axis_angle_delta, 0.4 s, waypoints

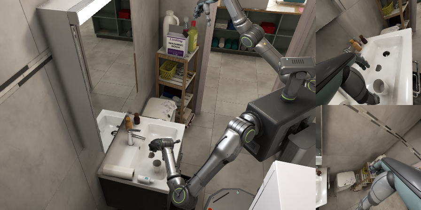R 708 50 947, 0 0 -100, 100 0 0, 114, tips 18 -13 147, 25 124 148, 5 125 149, -15 125 145, -33 123 122. L 453 503 211, -1 -1 -100, -100 -1 1, 92, tips 18 -1 148, 28 -110 149, 8 -112 149, -12 -48 79, -25 -47 71. Camera -412 1007 1532, 65 -37 -66, -50 -87 -1

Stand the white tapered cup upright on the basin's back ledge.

right position: 0.0 0.0 0.0; rotation: 0.93 -0.38 -0.02 0.1
left position: 0.9 3.9 -7.5; rotation: 0.59 -0.75 0.28 0.4; gripper: 8.4; thumb: 0.0 -0.6 0.0; index: 0.0 0.4 0.0; middle: 0.0 0.5 0.0; ring: 0.0 0.0 -0.1; little: 0.0 0.0 -0.1
